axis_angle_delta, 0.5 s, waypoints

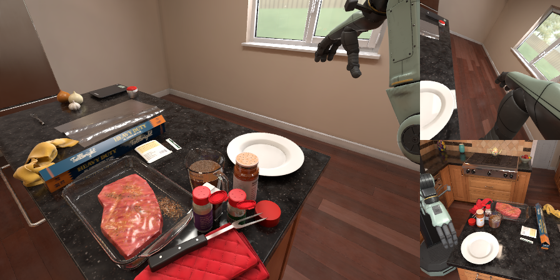R 713 40 303, 0 0 -100, 100 0 0, 115, tips 19 -40 129, 27 151 131, 5 151 132, -16 150 129. Camera 68 468 485, 85 -6 -53, -8 -100 -3

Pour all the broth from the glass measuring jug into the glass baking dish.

position: -2.1 9.3 -2.8; rotation: 0.87 0.24 0.43 10.4; thumb: 0.0 1.6 1.2; index: 0.0 -1.5 1.3; middle: 0.0 -1.6 1.3; ring: 0.0 -1.6 1.2
